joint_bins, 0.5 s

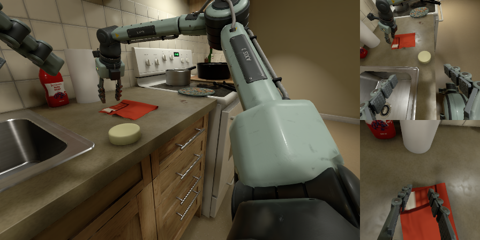R joints -36 136 31 75 -68 61 31, 698 -444 959, 47 -15 -87, -28 -96 1, 45. L joints 147 22 -106 101 148 -46 172, 429 -153 1102, 17 -68 -71, -97 -24 0, 116. Torso joints 223. Camera 119 -78 1119, 50 -77 -39, -84 -55 0

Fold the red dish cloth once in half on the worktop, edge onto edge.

123 129 128 126 128 124 126 99 128 128 128 128 128 128 128 255 128
